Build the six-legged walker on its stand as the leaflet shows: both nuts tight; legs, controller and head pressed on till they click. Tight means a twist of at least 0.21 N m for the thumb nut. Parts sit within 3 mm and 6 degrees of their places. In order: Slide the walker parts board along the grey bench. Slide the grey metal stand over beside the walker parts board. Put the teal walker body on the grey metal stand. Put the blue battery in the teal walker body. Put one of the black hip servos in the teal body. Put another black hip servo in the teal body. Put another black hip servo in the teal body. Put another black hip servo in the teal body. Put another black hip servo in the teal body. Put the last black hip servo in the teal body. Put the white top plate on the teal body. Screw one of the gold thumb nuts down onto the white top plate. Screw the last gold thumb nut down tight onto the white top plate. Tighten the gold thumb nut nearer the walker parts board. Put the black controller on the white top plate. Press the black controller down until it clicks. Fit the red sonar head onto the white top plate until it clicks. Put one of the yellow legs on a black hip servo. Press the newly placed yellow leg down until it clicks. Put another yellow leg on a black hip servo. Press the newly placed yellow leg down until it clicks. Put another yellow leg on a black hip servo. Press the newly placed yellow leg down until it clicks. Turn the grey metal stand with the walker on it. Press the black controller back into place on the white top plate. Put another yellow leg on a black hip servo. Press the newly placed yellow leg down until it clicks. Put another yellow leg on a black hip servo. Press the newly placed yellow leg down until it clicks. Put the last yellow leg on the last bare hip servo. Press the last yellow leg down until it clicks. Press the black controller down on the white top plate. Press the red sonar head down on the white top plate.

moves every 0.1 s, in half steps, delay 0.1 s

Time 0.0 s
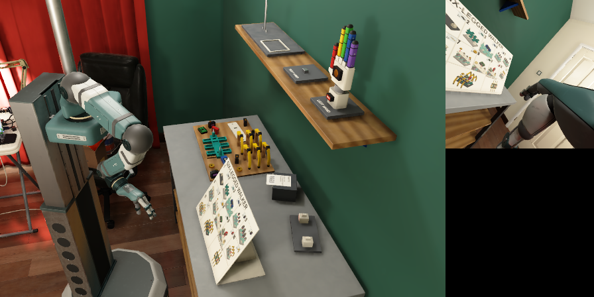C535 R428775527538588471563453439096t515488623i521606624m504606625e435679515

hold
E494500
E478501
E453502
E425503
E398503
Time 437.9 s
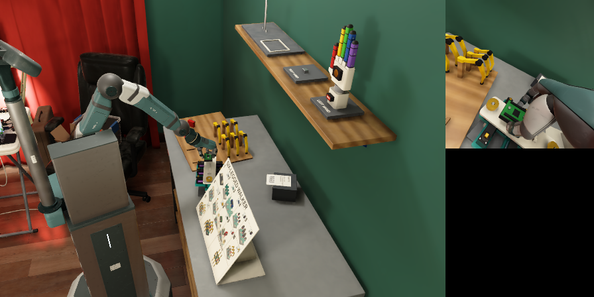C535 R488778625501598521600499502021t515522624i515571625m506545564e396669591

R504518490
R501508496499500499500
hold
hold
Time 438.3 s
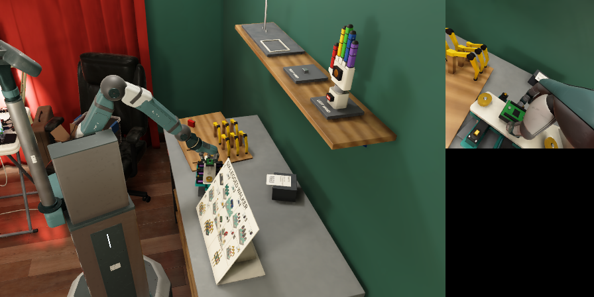C535 R489782622501598521600499500021t515522624i515571625m506545564e399670591

hold
R499506499503504500500
R499512499
R499516499503504500500
R500514500
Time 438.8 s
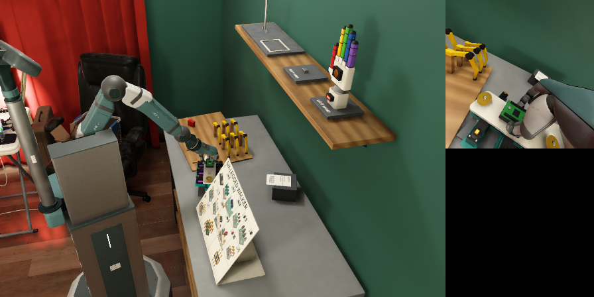C535 R489783621502598522600499498021t515522624i515571625m506545564e399670591

R501508499
R503504500
hold
R500500503
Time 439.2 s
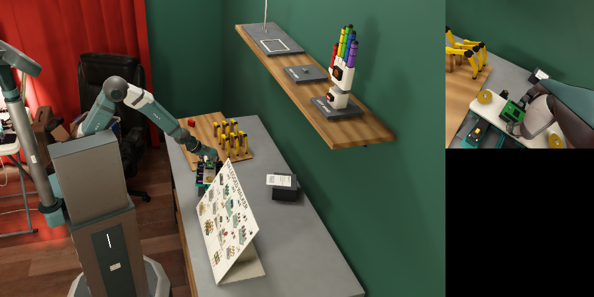C535 R489785621502597522600499497022t515521624i515571625m506545564e401671591

R499500501
R497502500
R497502497
hold
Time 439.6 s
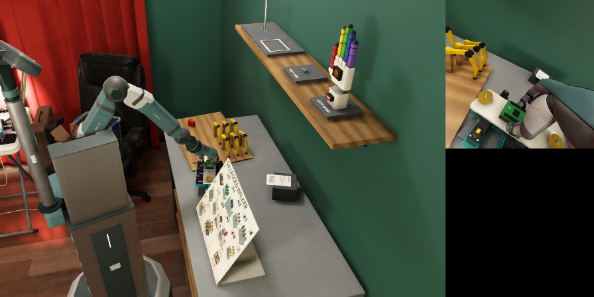C535 R489785622502597523600498498022t515521624i515571625m506545564e401671591

R500500497
hold
R501500499
hold
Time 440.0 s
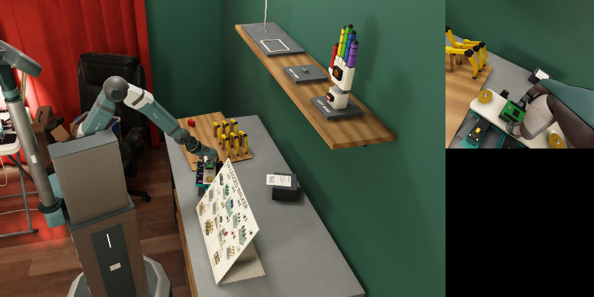C535 R489786621502597522600498497022t515521624i515571625m506545564e401671591

R501500501
R500502500
R500506500
R500510500
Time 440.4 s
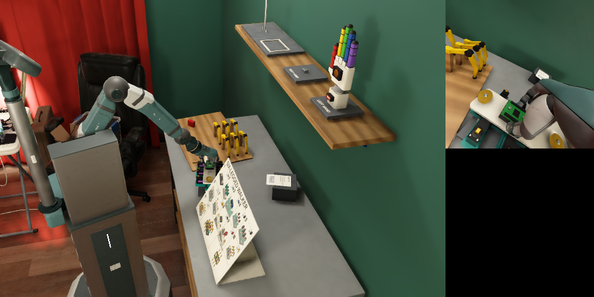C535 R489786621502597523600499498022t515521624i515571625m506545564e401672591

hold
R499504499
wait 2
R499504499500500500500t501507499i501493499
Rt499500500i500499500
Rt500498500i500502500
